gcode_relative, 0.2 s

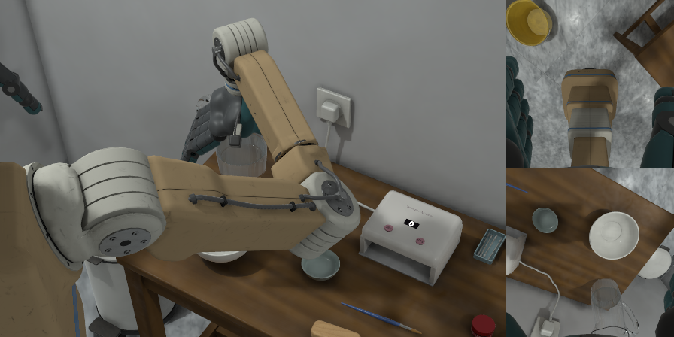R 451 -474 312, 0 0 -100, 34 94 0, 156, tips 0 -119 164, 43 113 170, 14 113 170, -14 113 170, -43 113 170. L 620 -9 398, 0 0 -100, 0 -100 0, 156, tips 0 97 180, 43 -93 183, 14 -93 183, -14 -93 183, -43 -93 183. Camera -649 -287 1388, 70 -13 -70, -22 -98 -4

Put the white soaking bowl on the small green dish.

T1 G91 G1 X19.3 Y14.3 Z-0.1 A0.2 B0.4 C-6.6 S156.4
T1 M100 (thumb) 0.0 1.9 1.4
T1 M100 (index) 0.0 0.4 0.3
T1 M100 (middle) 0.0 0.4 0.3
T1 M100 (ring) 0.0 0.4 0.3
T1 M100 (little) 0.0 0.4 0.3
T2 G91 G1 X0.0 Y0.1 Z0.0
